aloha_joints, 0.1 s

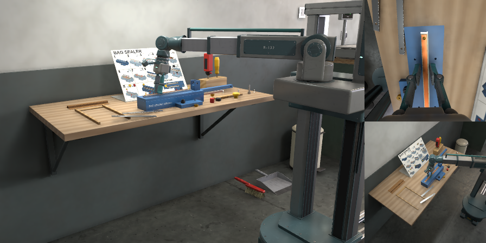R joints 60 91 120 113 10 -85 120, 446 -598 906, 20 0 -98, 0 -100 0, 21. Torso joints 630. Base. Camera 1324 870 1227, -55 -79 -27, -82 57 -1
[1.041, 1.584, 0.120, 0.113, 0.175, -1.485, 2.092, 0.22, 0.630, 0.000, 0.000, 0.000]

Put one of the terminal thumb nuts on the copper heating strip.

[1.054, 1.596, 0.121, 0.114, 0.178, -1.503, 2.056, 0.38, 0.630, 0.000, 0.000, 0.000]
